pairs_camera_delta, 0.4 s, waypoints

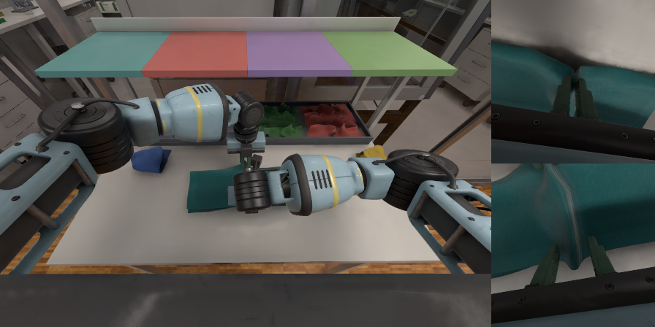R 13 104 543, 0 24 97, 100 -5 1, 42. L 0 1 600, -1 67 75, 100 -4 4, 9. Base. Head 0 52. Camera 1332, 0 -62 -78

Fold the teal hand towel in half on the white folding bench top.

R: position x=+0 y=+5 z=+9 rotation rx=+0.3 ry=+0.0 rz=+0.0 grip=+4 | L: position x=-1 y=+0 z=+1 rotation rx=+0.2 ry=+0.3 rz=-0.4 grip=-5 | base forward=-1 left=+0 turn_left=+0.0 | head pan=+0.0 tilt=-0.1
